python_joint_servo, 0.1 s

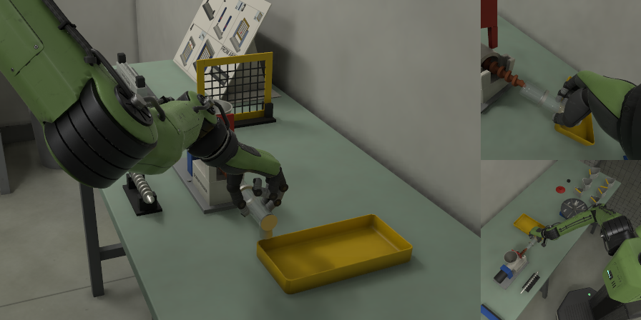R joints -25 47 104 -57 77, 364 -471 80, 9 -7 -99, 66 -74 11, 24, tips 15 25 124, 24 64 125, 7 65 125, -10 43 56. Torso joints 887. Camera -498 -746 615, 84 30 -45, 34 -94 1
arm.servo_j([-0.431, 0.818, 1.809, -0.991, 1.352])
arm.gripper.move(0.024)
arm.move_thumb(0.015, 0.025, 0.124)
arm.move_index(0.024, 0.064, 0.125)
arm.move_middle(0.007, 0.065, 0.125)
arm.move_ring(-0.010, 0.043, 0.056)
torso.move(0.887)

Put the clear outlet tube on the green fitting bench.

arm.servo_j([-0.482, 0.864, 1.804, -0.953, 1.413])
arm.gripper.move(0.009)
arm.move_thumb(0.016, 0.045, 0.119)
arm.move_index(0.023, 0.056, 0.122)
arm.move_middle(0.005, 0.056, 0.121)
arm.move_ring(-0.010, 0.042, 0.056)
